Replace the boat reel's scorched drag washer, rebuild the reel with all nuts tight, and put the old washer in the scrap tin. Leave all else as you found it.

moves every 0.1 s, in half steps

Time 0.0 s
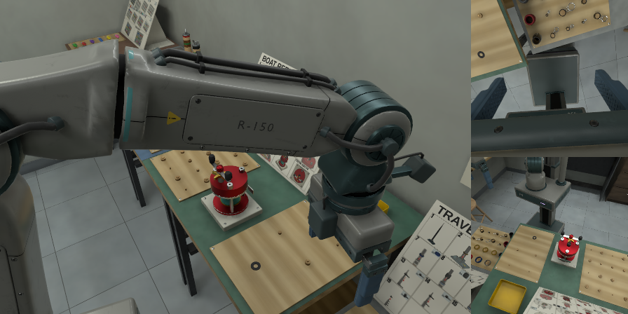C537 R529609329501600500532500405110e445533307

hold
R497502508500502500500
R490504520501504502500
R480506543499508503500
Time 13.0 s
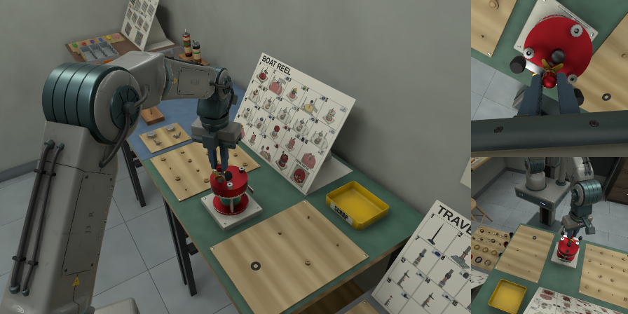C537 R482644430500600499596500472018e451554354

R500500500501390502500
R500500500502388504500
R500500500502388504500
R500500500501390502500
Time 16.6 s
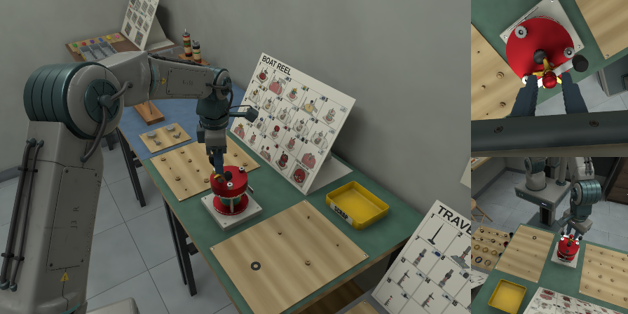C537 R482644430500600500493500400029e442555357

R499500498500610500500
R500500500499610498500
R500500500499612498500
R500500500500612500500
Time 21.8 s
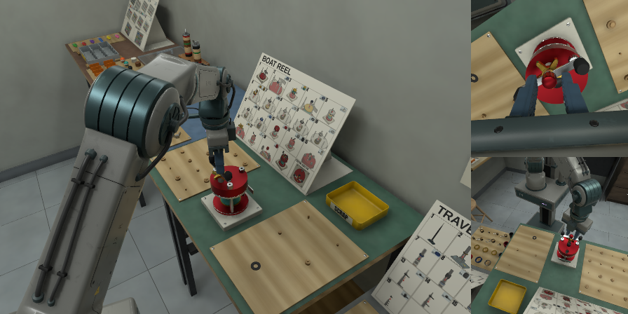C537 R482644430500600500498500600029e464556349

R499498498500610500500
R500500500500610500500
R500500500499610498500
R500500500499612498500
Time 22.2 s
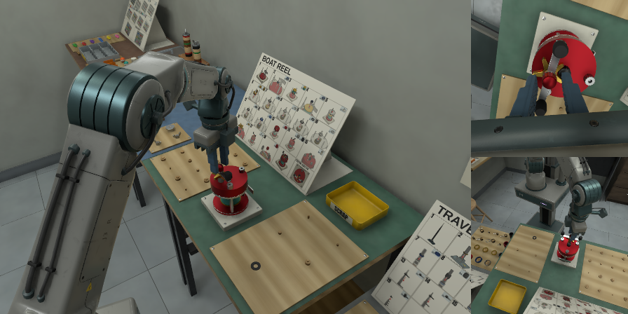C537 R482644430500600500569500573029e459555351

R500500500500612500500
R502500499500610500500
R500500500499610498500
R499500498499610498500
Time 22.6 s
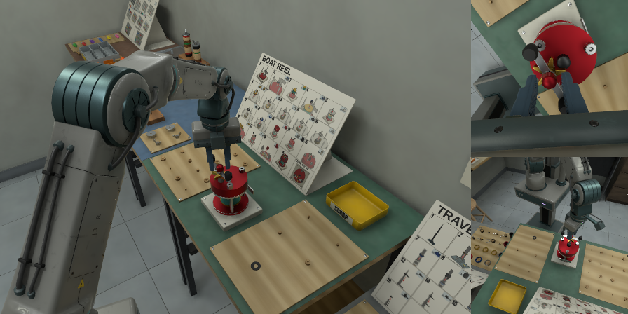C537 R482644430500600500600500502029e454554352

R500500500500610500500
R500500500500612500500
R500500500500612500500e468504513
R499500498499610498500
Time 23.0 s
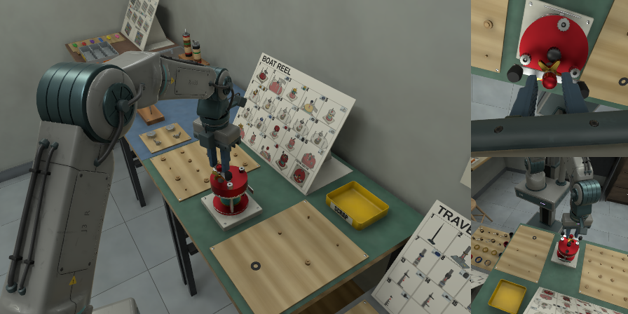C537 R482644430500600500572500431029e448554354

R500498500500610500500
R500498500500610500500
R502500499500612500500
R500500500499612498500
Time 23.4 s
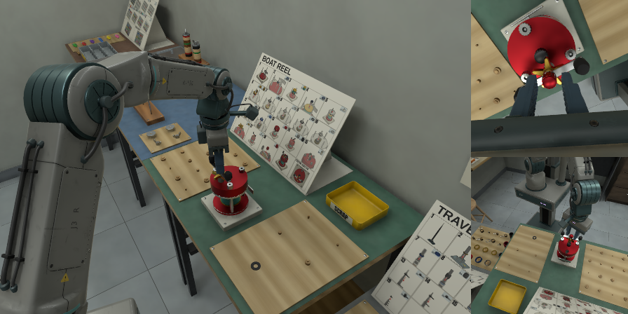C537 R482644430500600500502500400029e443555357

R500500500499610498500
R500500500500610500500
R499500498500610500500
R499500498500604500500
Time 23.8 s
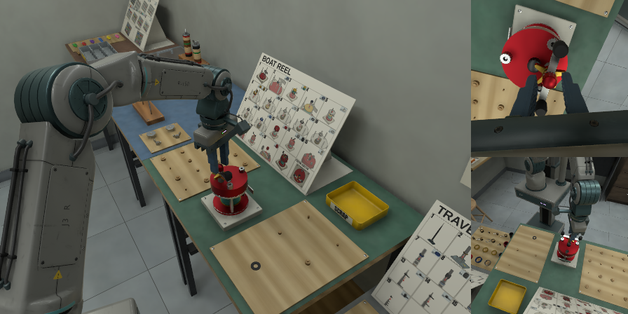C537 R482644430500600500431500427029e438556359

R500500500500568500500
hold
hold
hold
R500498500500500500471
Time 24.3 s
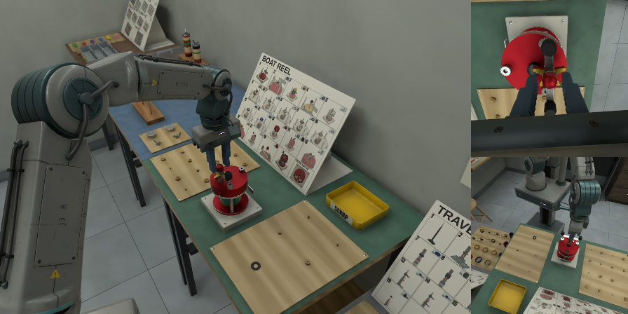C537 R482644430500600500418500443029e436557360

hold
hold
hold
R500500500500492500500
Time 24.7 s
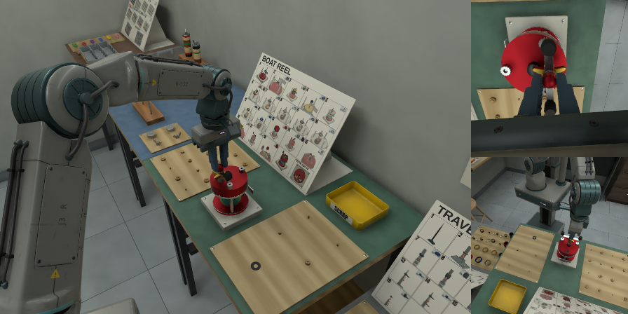C537 R482644430500600500418500443017e436557360

R500500500500456500500
R499500498500418500500
R501500497500398500500
R502500499501392502500e520494491
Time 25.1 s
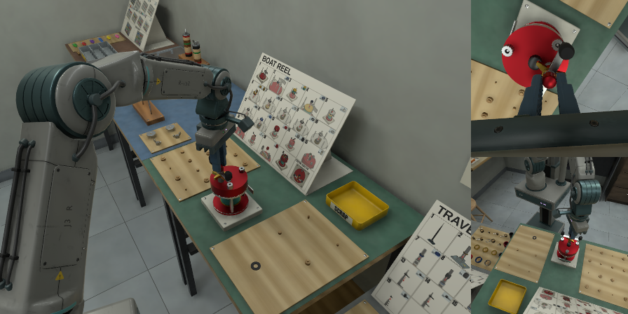C537 R482644430500600500461500408017e440556358

R500500500501392502500
R500500500500392500500
R500500500500392500500
R500500500500392500500
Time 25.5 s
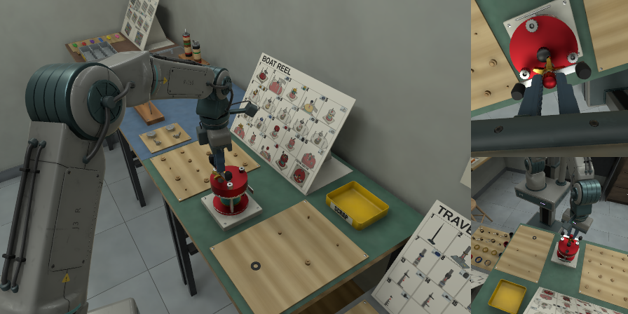C537 R482644430500600500536500407017e444555356

R500500500501392502500
R500500500501392502500
R500500500500392500500
R500500500500392500500
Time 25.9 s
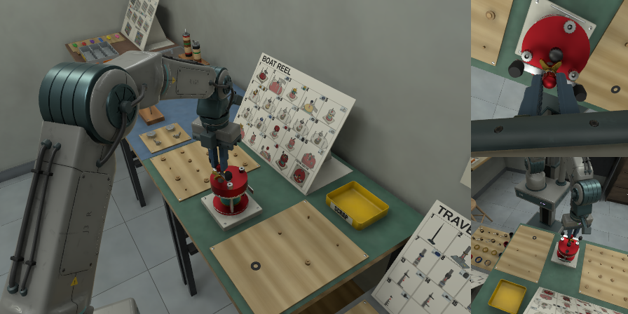C537 R482644430500600500591500458017e449554354

R500500500501392502500
R500500500501392502500
R500500500501392502500
R500500500501392502500
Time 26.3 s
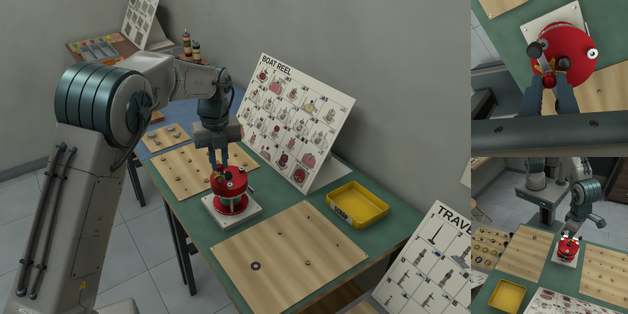C537 R482644430500600500595500533017e455554352

R500500500501392502500e519502493
R500500500501392502500
R499500498500392500500
R499500498500392500500
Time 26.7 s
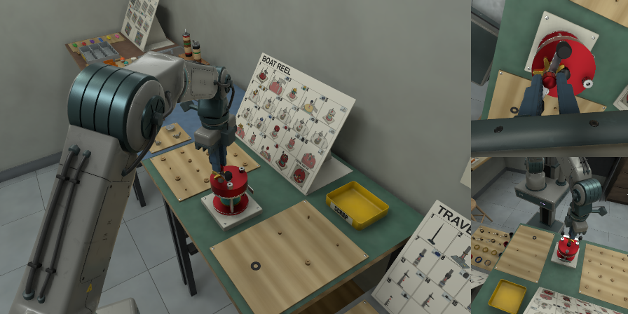C537 R482644430500600500546500589017e459555350

R500498500501392502500
R500496500501392502500
R500494500501392502500
R499492498500392500500
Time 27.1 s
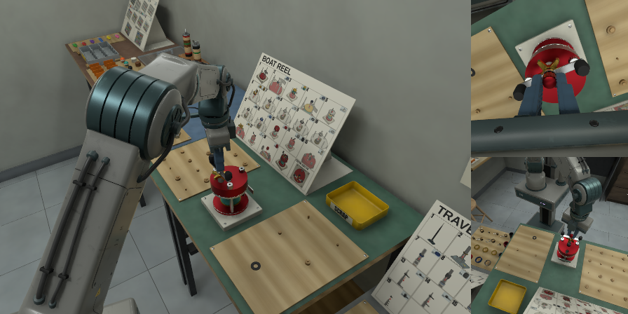C537 R482643430500600500471500596017e465556348

R500490500500392500500
R500490500500400500500
R500492500501436502500
R500498500501474502500
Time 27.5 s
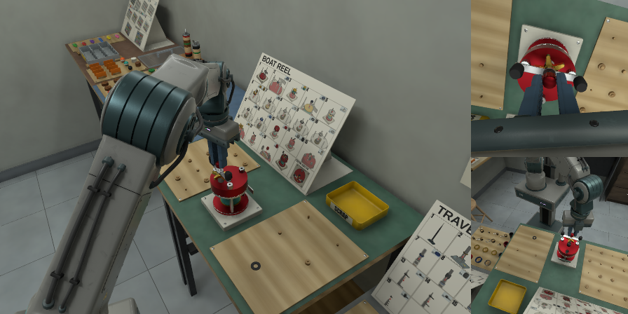C537 R482641430500600500424500565017e469557347

hold
hold
R499490498
R501478497500504500500
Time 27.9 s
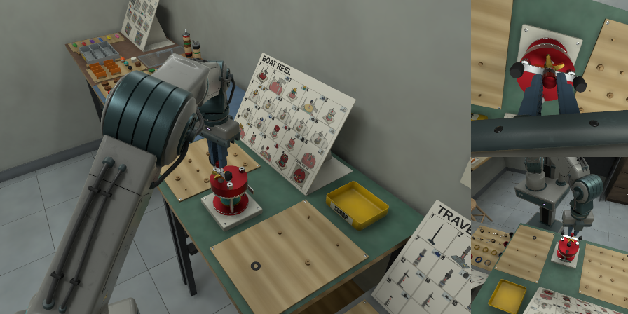C537 R482640430500600500424499565017e469557346

R509470491499516498500
R520472482499536498500
R535482466500566500500
R548494453500590500500
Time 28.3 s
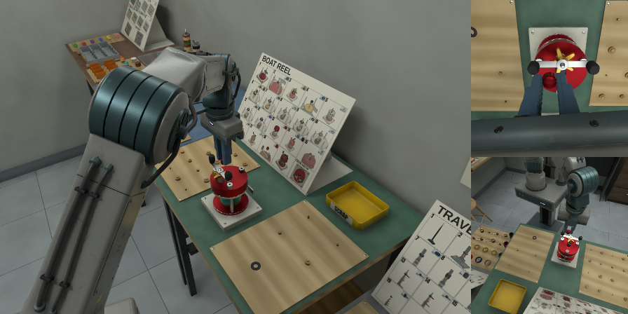C537 R487636425500600500449500586017e468554343

R557504447500604500500
R556514445498608501500
R554542446497606499500e493490490
R549570450497598499500e499500503
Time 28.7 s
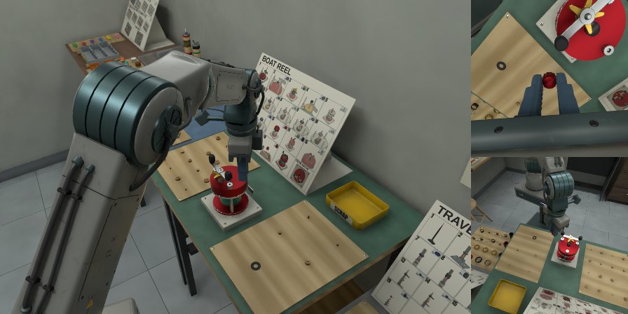C537 R498642414500600500522500598017e467550339

R541584461499582498500
R534582469499566498500
R524570475500546500500
R513564485500528500500
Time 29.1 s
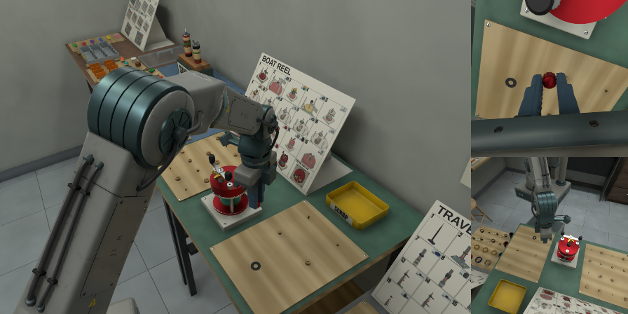C537 R504658408499600500560501580017e469553341

R507568492502514499500
R501578497
R500576500
R500568500
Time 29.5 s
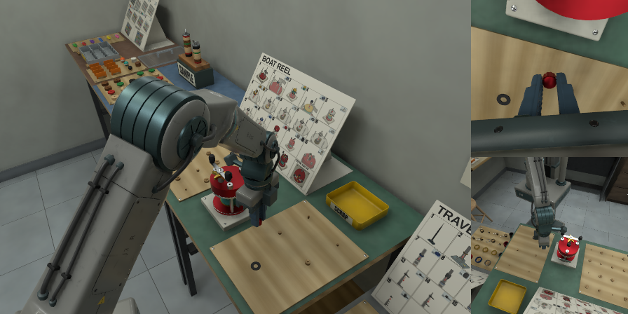C537 R505673407500600500563500578017e473558346

R500554500
R500542500
R498528501
R500518500
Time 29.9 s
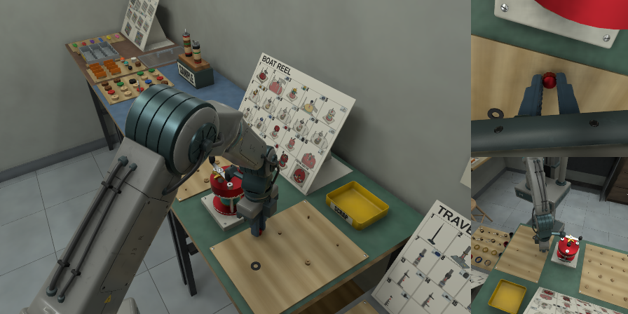C537 R505681408500600500563500578017e475563349

R500510500
hold
hold
R500504500500500500515
R500500500500500500512
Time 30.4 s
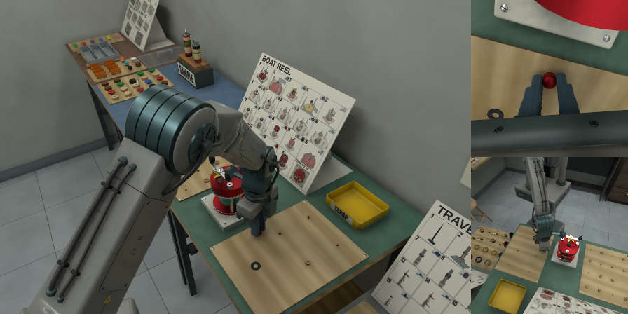C537 R505681408500600500563500578017e475563349

hold
R500492500
R500480500
R500466500
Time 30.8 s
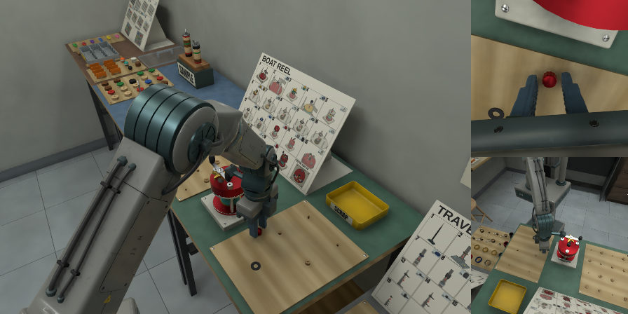C537 R505679408500600500563500578029e475562349

R500452500
R502440499
R502428499
R500422500
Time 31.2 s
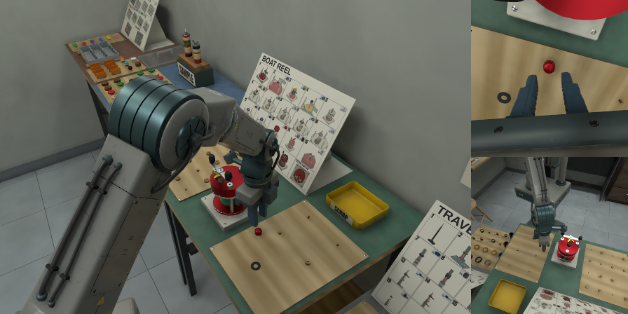C537 R505667408500600500563500578029e472557344

R492418506498504501500
R484416514498506501500
R473408528500512500500
R463404538500516500500
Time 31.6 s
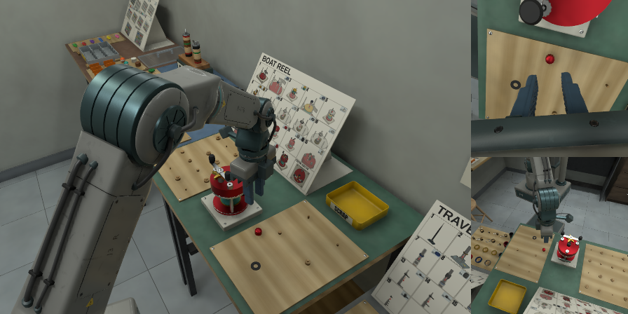C537 R502650410500600500566500575029e467551340

R448418549500522500500
R439440558500528500500
R440466560500528500500e465508534
R444484555500524500500
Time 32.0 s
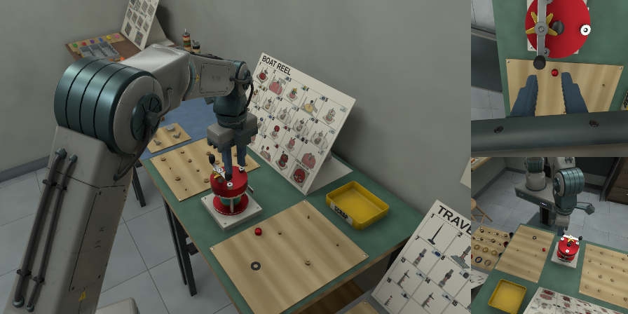C537 R490636421500600500578500562029e459550344

R454498544498520501500
R465506534500516500500
R478514524500512500500
R484522514500508500500
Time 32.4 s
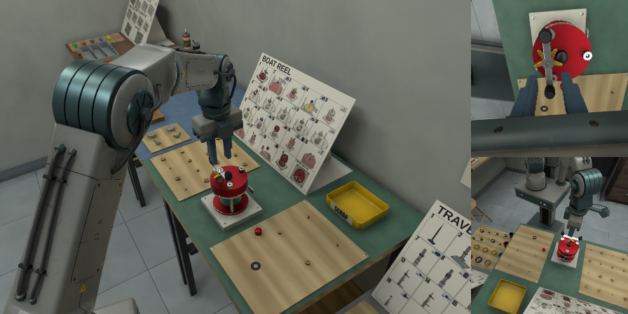C537 R483637429500600500585500552029e456553349

R492536506
R496544502
R500542500
R500532500
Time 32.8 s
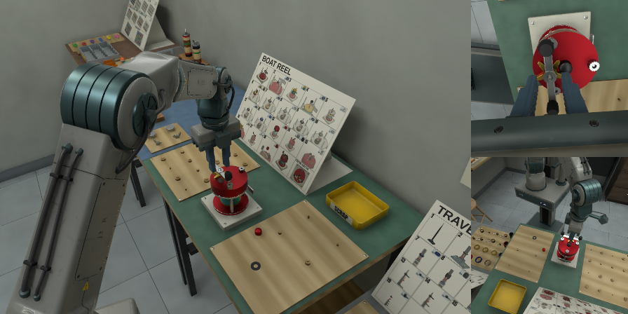C537 R482645430500600500586500551029e457555352

R500516500
hold
hold
R502500499500500500471
